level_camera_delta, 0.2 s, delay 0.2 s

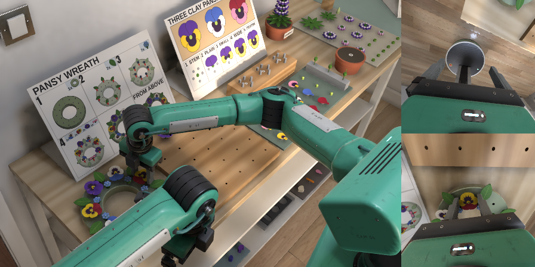R -123 966 760, 0 100 0, 85 0 -53, 44. L 9 787 419, 1 100 -1, 53 0 85, 110. Base. Camera 1019, 3 72 69, 100 -4 0

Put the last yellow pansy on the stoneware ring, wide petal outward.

R500500500500500500514 L500500500 B500500500
